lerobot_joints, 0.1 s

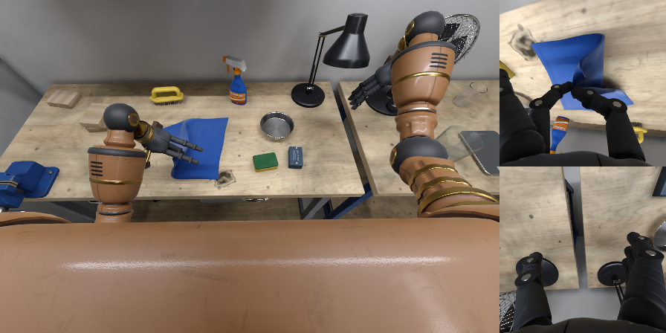R joints 50 23 61 16 -113 -102, 661 -451 1115, 0 0 -100, 0 100 0, 126, tips 0 -75 145, 23 74 147, 0 74 147, -23 74 147. L joints 10 17 112 30 -108 -93, 514 265 1020, 20 -20 -96, 27 95 -15, 0, tips 0 -7 134, 23 -104 128, 0 -22 148, -23 -104 128. Torso joints 915. Camera 116 0 1621, 49 -1 -87, -2 -100 0
{"right_j1.pos": 50.3, "right_j2.pos": 23.1, "right_j3.pos": 61.4, "right_j4.pos": 15.7, "right_j5.pos": -113.3, "right_j6.pos": -101.9, "right_grip.pos": 100, "right_thumb_x.pos": 0.0, "right_thumb_y.pos": -75.3, "right_thumb_z.pos": 145.1, "right_index_x.pos": 23.0, "right_index_y.pos": 73.6, "right_index_z.pos": 146.7, "right_middle_x.pos": 0.0, "right_middle_y.pos": 73.6, "right_middle_z.pos": 146.7, "right_ring_x.pos": -23.0, "right_ring_y.pos": 73.6, "right_ring_z.pos": 146.7, "left_j1.pos": 10.0, "left_j2.pos": 16.7, "left_j3.pos": 111.9, "left_j4.pos": 29.9, "left_j5.pos": -107.6, "left_j6.pos": -93.4, "left_grip.pos": 0, "left_thumb_x.pos": 0.0, "left_thumb_y.pos": -7.1, "left_thumb_z.pos": 133.8, "left_index_x.pos": 23.0, "left_index_y.pos": -103.6, "left_index_z.pos": 128.1, "left_middle_x.pos": 0.0, "left_middle_y.pos": -21.8, "left_middle_z.pos": 148.1, "left_ring_x.pos": -23.0, "left_ring_y.pos": -103.6, "left_ring_z.pos": 128.1, "t1.pos": 914.8}

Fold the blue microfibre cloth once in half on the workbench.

{"right_j1.pos": 50.3, "right_j2.pos": 23.0, "right_j3.pos": 61.6, "right_j4.pos": 15.7, "right_j5.pos": -113.4, "right_j6.pos": -101.8, "right_grip.pos": 100, "right_thumb_x.pos": 0.0, "right_thumb_y.pos": -75.3, "right_thumb_z.pos": 145.1, "right_index_x.pos": 23.0, "right_index_y.pos": 73.6, "right_index_z.pos": 146.8, "right_middle_x.pos": 0.0, "right_middle_y.pos": 73.6, "right_middle_z.pos": 146.8, "right_ring_x.pos": -23.0, "right_ring_y.pos": 73.6, "right_ring_z.pos": 146.8, "left_j1.pos": 8.7, "left_j2.pos": 10.4, "left_j3.pos": 112.7, "left_j4.pos": 23.1, "left_j5.pos": -107.8, "left_j6.pos": -104.9, "left_grip.pos": 0, "left_thumb_x.pos": 0.0, "left_thumb_y.pos": -9.4, "left_thumb_z.pos": 132.2, "left_index_x.pos": 23.0, "left_index_y.pos": -103.2, "left_index_z.pos": 128.3, "left_middle_x.pos": 0.0, "left_middle_y.pos": -16.8, "left_middle_z.pos": 146.7, "left_ring_x.pos": -23.0, "left_ring_y.pos": -103.2, "left_ring_z.pos": 128.3, "t1.pos": 914.8}
